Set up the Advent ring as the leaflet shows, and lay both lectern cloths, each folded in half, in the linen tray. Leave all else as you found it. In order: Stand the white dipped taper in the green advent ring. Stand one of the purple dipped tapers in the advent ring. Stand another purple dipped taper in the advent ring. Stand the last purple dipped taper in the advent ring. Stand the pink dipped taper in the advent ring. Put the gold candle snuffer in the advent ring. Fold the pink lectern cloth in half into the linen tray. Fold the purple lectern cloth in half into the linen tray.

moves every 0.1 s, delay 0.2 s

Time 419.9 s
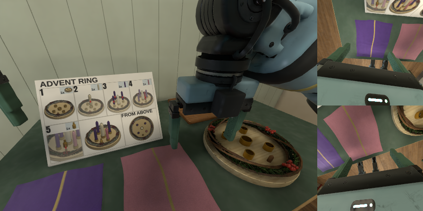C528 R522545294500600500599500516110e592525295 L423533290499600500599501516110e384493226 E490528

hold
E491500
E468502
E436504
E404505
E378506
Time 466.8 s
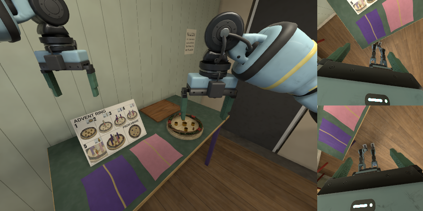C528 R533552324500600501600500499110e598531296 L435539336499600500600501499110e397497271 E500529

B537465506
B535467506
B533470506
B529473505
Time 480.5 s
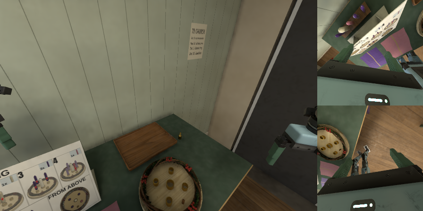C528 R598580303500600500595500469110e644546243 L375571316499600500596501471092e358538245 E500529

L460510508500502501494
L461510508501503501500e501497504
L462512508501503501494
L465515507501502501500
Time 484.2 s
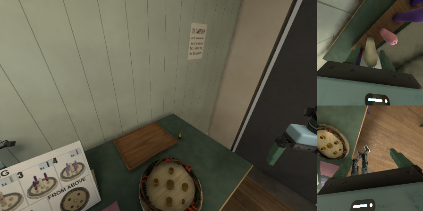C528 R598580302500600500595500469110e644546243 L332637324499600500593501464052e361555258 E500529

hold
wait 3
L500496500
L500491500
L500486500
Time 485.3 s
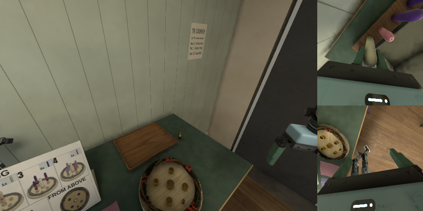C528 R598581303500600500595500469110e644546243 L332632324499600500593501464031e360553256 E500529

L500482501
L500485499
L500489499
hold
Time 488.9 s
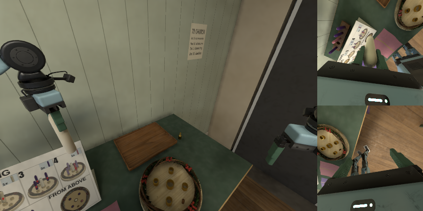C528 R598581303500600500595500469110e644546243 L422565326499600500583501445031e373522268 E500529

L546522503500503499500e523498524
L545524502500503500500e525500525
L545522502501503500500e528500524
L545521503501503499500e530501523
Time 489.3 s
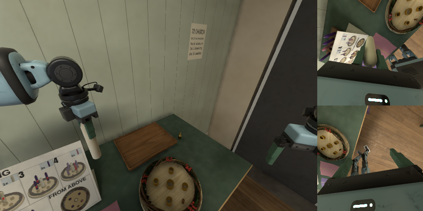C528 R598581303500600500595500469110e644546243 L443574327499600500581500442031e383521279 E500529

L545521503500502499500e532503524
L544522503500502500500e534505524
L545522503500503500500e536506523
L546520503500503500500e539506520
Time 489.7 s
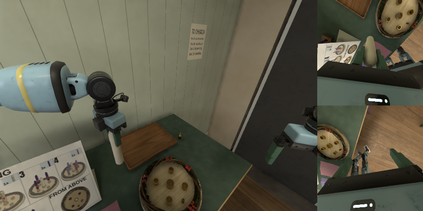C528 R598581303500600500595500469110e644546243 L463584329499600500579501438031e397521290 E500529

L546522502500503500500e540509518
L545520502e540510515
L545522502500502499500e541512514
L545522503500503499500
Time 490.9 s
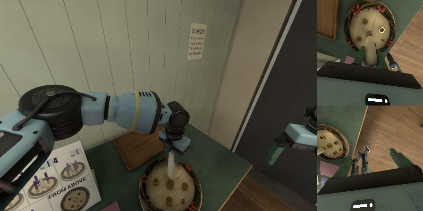C528 R598581303500600500595500469110e644546243 L515609331500600500572500431031e444535305 E500529

L500503500
L500509500
L500514499
L500517499
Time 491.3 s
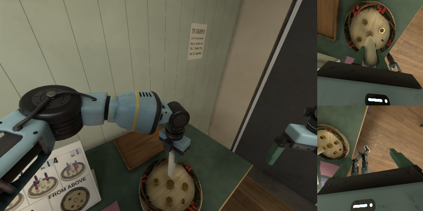C528 R598581303500600500595500469110e644546243 L515609331500600500572500430031e444536305 E500529

L500518499
L500518500
L500518500
L499518500
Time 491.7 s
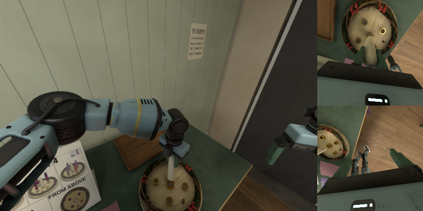C528 R598581303500600500595500469110e644546243 L515616331500600500572500430031e445540306 E500529

L499514500e503505500
L500510500
L500504500
hold
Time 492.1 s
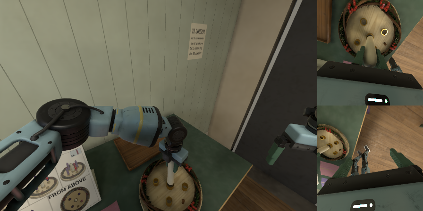C528 R598581303500600500595500469110e644546243 L515624331500600500572500430031e446544306 E500529

hold
L500500500
L499502499
L498503499
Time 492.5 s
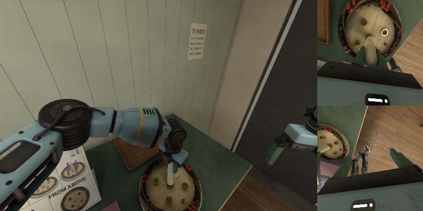C528 R598581303500600500595500469110e644546243 L515625331500600500572500430031e446544306 E500529

L499504500
L500504500
L500504500
L500504500
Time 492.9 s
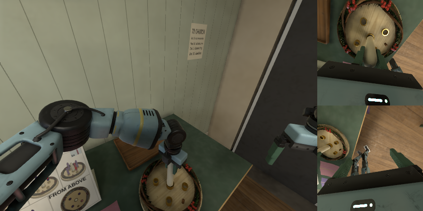C528 R598581303500600500595500469110e644546243 L514627331500600500572500430031e446545307 E500529

L500505500
L500500500
hold
hold
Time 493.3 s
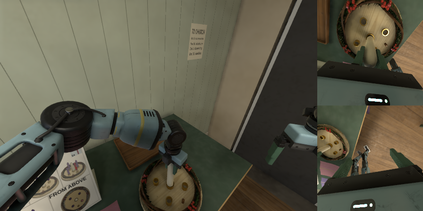C528 R598581303500600500595500469110e644546243 L514628331500600500572501430031e446546307 E500529

hold
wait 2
L500500501
L500499502
hold
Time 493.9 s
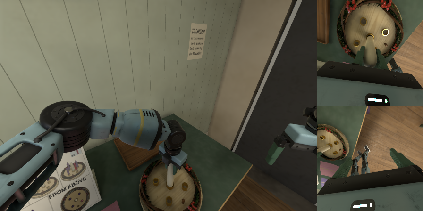C528 R598581303500600500595500469110e644546243 L514627330500600500572500430031e446546307 E500529

hold
hold
L500501500
L500502500
L500503500
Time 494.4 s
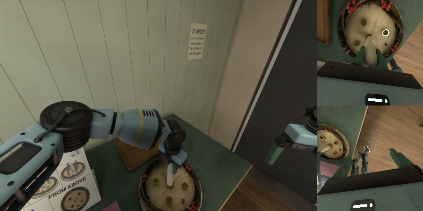C528 R598581303500600500595500469110e644546243 L514627331500600500572500430031e446546307 E500529

L500503500
L500504500
L500504500
L500504500
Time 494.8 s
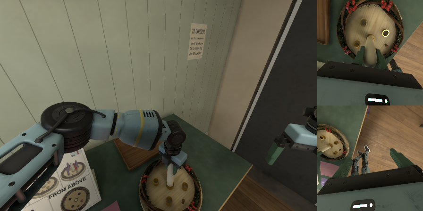C528 R598581303500600500595500469110e644546243 L514628331500600501572500430031e446547307 E500529

L500503500
L500503500
L500503500
L500503499
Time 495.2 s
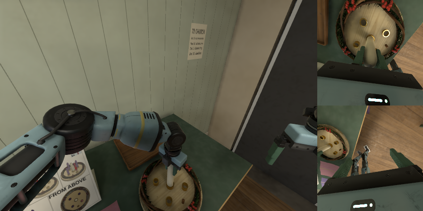C528 R598581303500600500595500469110e644546243 L514630331500600500572500430031e446548307 E500529

L500503500
L500503500
L500503500
L500503500
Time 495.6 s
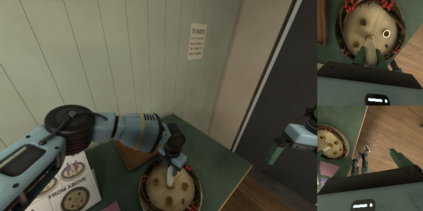C528 R598581303500600500595500469110e644546243 L514632331500600501572500430031e447549307 E500529

L500504500
L500504500
R500500500
L499504500
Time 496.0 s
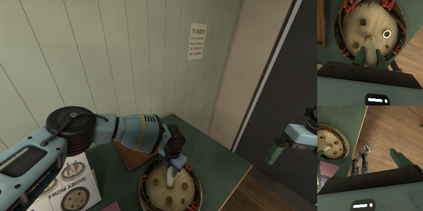C528 R598581303500600500595500469110e644546243 L514633331500600500572501430031e447550307 E500529

L500504500
hold
L499503499
L499503499500500500500
L499503501
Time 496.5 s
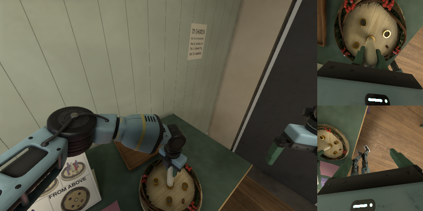C528 R598581303500600500595500469110e644546243 L515633331499600501572501430031e447550307 E500529

hold
hold
L500503501
hold
L501503500
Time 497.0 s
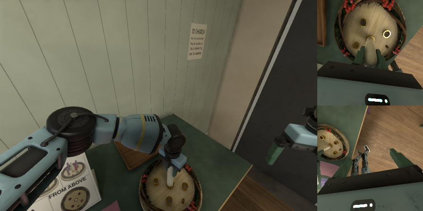C528 R598581303500600500595500469110e644546243 L514633331500600500572500430031e447550307 E500529

hold
L500503499
L500503498
hold
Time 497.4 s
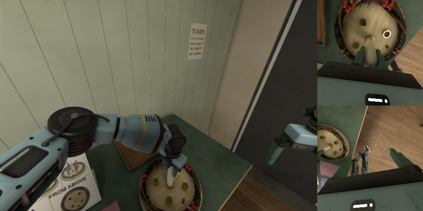C528 R598581303500600500595500469110e644546243 L515633331499600500572501430031e448550307 E500529

L499503498
hold
L498503499
hold
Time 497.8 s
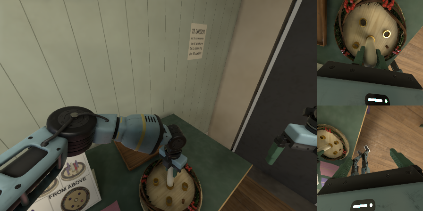C528 R598581303500600500595500469110e644546243 L515633331499600501572501430031e447550307 E500529

L497503499
hold
L497504500
L497504501
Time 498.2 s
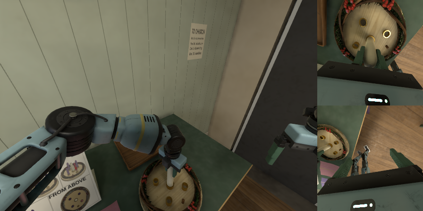C528 R598581303500600500595500469110e644546243 L514633331500600501572501430031e446550307 E500529

L498504502
hold
L498503502
L499503502
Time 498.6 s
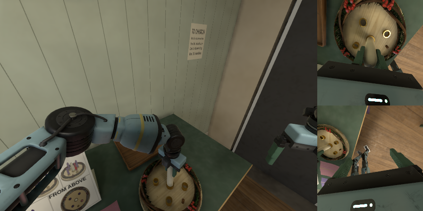C528 R598581303500600500595500469110e644546243 L514633331501600500572500430031e446550307 E500529

L499504503
L500504502
L501503502
L501503501
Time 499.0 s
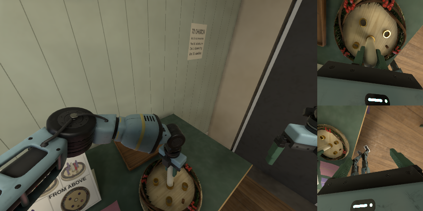C528 R598581303500600500595500469110e644546243 L514633332500600499572500430031e447550307 E500529

L501503501
L502503500
hold
L501503499
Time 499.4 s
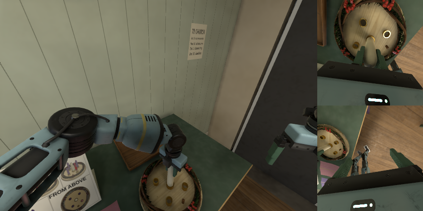C528 R598581303500600500595500469110e644546243 L515633332499600500572501430031e448550307 E500529

L501503498
hold
L501503498
L501503497
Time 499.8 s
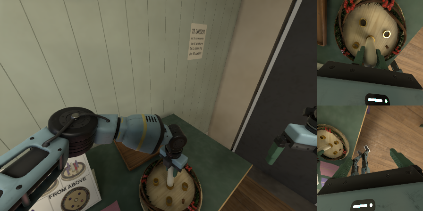C528 R598581303500600500595500469110e644546243 L515633331499600501572502430031e448550307 E500529

L500504496
L499503497
L498503497
L498504497
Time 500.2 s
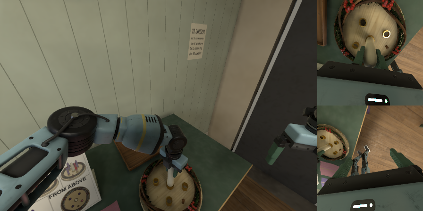C528 R598581303500600500595500469110e644546243 L515633331499600502572502430031e448550307 E500529

L497504497
hold
L496504498
hold
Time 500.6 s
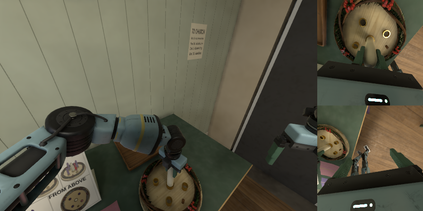C528 R598581303500600500595500469110e644546243 L514633331500600502572501431031e446550307 E500529

L495504499
L496504500
L496504501
L496504502
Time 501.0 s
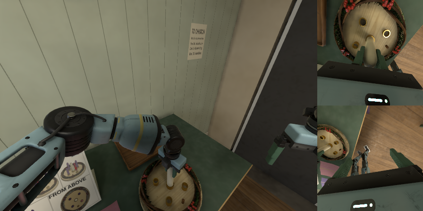C528 R598581303500600500595500469110e644546243 L514633331501600501572500430031e445550307 E500529

L496504502
L496504503
L497504504
hold
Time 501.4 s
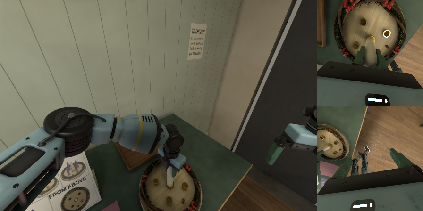C528 R598581303500600500595500469110e644546243 L514633331501600500572499430031e445550307 E500529

L498504504
L498503504
L499503505
L500503504
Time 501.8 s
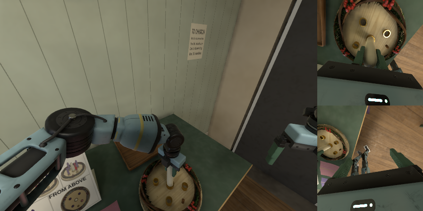C528 R598581303500600500595500469110e644546243 L514633332501600499572499430031e446551307 E500529

L500503504
L500503503
L501503503
L502503502
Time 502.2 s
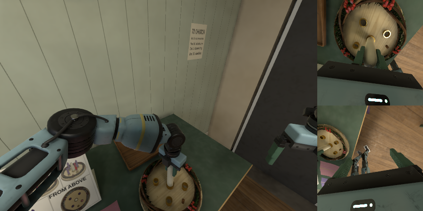C528 R598581303500600500595500469110e644546243 L514633332500600499572499430031e447551307 E500529

L501503501
L501503500
L502503500
L501503499
